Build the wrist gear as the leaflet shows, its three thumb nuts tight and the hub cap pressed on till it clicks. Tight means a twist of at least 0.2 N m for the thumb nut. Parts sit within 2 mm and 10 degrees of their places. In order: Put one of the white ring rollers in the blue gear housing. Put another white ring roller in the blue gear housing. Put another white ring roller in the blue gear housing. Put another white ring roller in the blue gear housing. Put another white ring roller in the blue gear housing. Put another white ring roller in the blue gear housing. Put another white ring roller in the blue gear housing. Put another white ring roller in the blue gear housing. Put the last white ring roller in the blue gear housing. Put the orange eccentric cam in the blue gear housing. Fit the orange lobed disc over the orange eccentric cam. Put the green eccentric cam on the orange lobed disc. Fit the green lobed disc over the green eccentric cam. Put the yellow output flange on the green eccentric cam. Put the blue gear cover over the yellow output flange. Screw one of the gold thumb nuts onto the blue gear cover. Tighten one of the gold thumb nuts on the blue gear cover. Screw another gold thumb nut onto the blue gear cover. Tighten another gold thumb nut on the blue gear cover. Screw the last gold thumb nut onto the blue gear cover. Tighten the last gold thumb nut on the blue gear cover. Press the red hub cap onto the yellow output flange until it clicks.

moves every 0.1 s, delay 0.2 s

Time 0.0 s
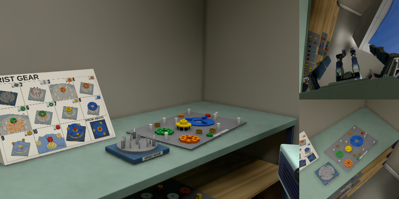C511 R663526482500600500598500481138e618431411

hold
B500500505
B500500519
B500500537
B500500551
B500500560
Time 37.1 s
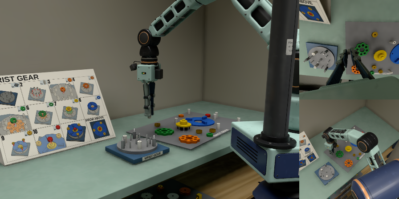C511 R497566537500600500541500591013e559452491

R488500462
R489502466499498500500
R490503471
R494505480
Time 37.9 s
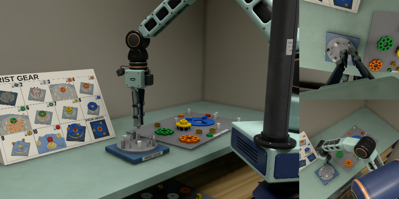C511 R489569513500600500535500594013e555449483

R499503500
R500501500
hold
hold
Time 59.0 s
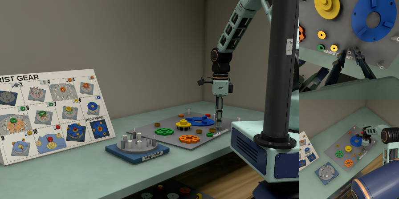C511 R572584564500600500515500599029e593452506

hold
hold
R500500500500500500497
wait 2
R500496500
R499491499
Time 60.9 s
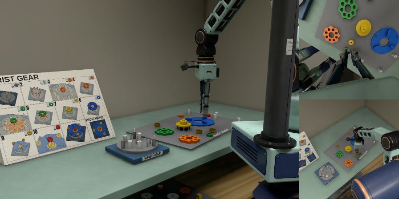C511 R549566542500600500486500599012e587439487

R466498470499491501500
R468499470500491501500
R468501469500490501500
R468502470500490500500
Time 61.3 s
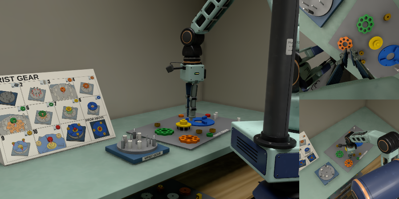C511 R535565529500600500472500596012e582438483

R468501471499491500500
R467500471499491501500
R467500471500491501500
R468500470500490500500
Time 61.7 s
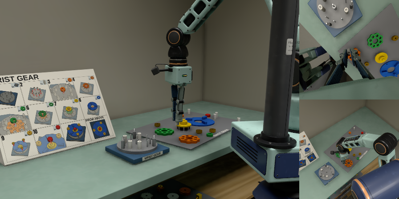C511 R522566517501600500460500592012e578438482

R469501470500490500500
R470502471500491501500
R474502474499492501500
R478502477499493500500
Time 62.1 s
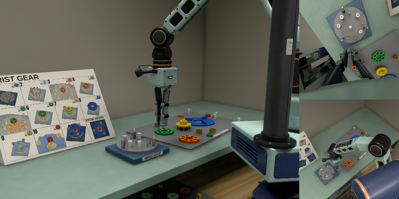C511 R506566503500600500446500584012e569440480

R485504484500495500500
R492507491
R497509497
R498508500
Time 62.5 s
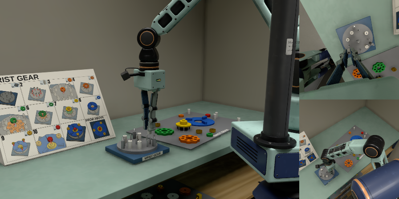C511 R498568494501600500438500579012e564442480

R499506501
R500504501
hold
R500500500
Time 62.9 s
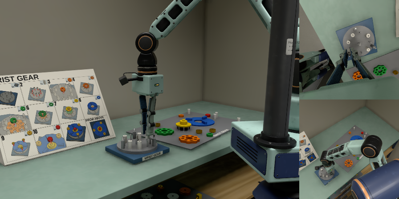C511 R497571494500600500438500579012e563444481

hold
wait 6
R500501501
R499501502
R499502502
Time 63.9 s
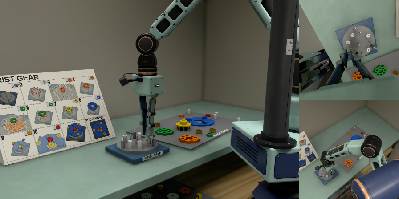C511 R497571494500600500438500579012e562444481

R499502500
R499502500
R500503500
R500504500
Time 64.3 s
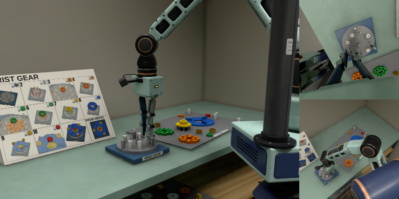C511 R497572494500600500438500579012e562444482

R499504500
R499505501
R499506501
R499507501
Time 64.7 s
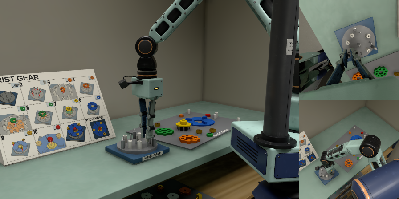C511 R497574494500600500438501579012e561445482

R499507502
R499507501
R498506501
R498505501
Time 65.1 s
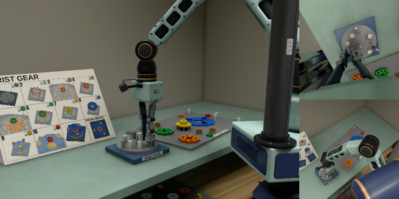C511 R497576494500600499438501579012e560446483

R499504501
hold
hold
hold
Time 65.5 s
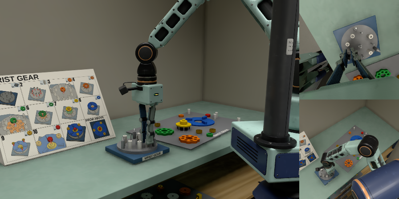C511 R497578494500600499438501579012e559447484

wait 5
R499501501500500500507
hold
hold
R500499500
R500498500
